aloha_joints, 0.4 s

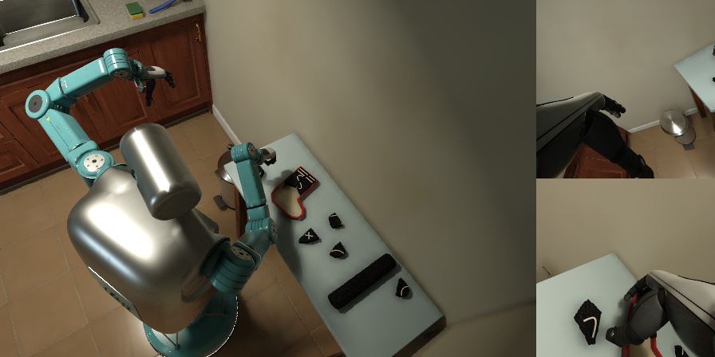R joints 47 -4 -45 90 -11 -102 55, 547 -28 882, 2 -7 -100, 96 -28 4, 38, tips 15 10 124, 15 83 126, 6 44 74. L joints 94 83 -55 124 83 -88 39, 431 368 1130, 0 0 -100, -100 0 0, 96, tips 15 12 123, 21 -106 124, 4 -106 125. Torso joints 285. Base. Camera -112 -418 2055, 45 25 -86, 58 -82 6
[1.648, 1.452, -0.960, 2.160, 1.451, -1.533, 0.686, 1.00, 0.015, 0.012, 0.123, 0.021, -0.106, 0.124, 0.004, -0.106, 0.125, 0.822, -0.070, -0.792, 1.565, -0.199, -1.789, 0.957, 0.39, 0.015, 0.010, 0.124, 0.015, 0.083, 0.126, 0.006, 0.044, 0.074, 0.285, 0.000, 0.000, 0.000]

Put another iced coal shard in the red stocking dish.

[1.648, 1.452, -0.960, 2.160, 1.451, -1.533, 0.686, 1.00, 0.015, 0.012, 0.123, 0.021, -0.106, 0.124, 0.004, -0.106, 0.125, 0.839, -0.045, -0.886, 1.517, -0.101, -1.748, 1.133, 0.39, 0.015, 0.010, 0.124, 0.015, 0.083, 0.126, 0.006, 0.044, 0.075, 0.285, 0.000, 0.000, 0.000]
